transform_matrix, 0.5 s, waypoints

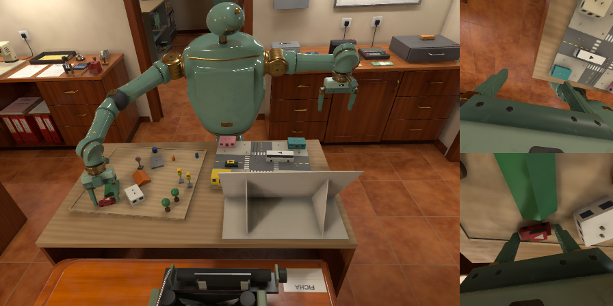R 637 -452 26, 29 10 -95, -31 95 0, 70. L 340 458 243, 0 0 -100, 0 -100 0, 110. Base. Camera 1381 78 812, -79 -5 -61, -2 100 -4
right matrix: -0.904 -0.309 0.295 0.637 -0.292 0.951 0.101 -0.452 -0.312 0.005 -0.950 0.026; gripper: 0.070
left matrix: 1.000 0.000 -0.001 0.340 0.000 -1.000 0.000 0.458 -0.001 0.000 -1.000 0.243; gripper: 0.110
base: 0.000 0.000 0.000

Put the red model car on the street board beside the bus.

right matrix: -0.904 -0.309 0.295 0.637 -0.292 0.951 0.101 -0.452 -0.312 0.005 -0.950 0.030; gripper: 0.047
left matrix: 1.000 0.000 0.000 0.340 0.000 -1.000 0.000 0.458 0.000 0.000 -1.000 0.243
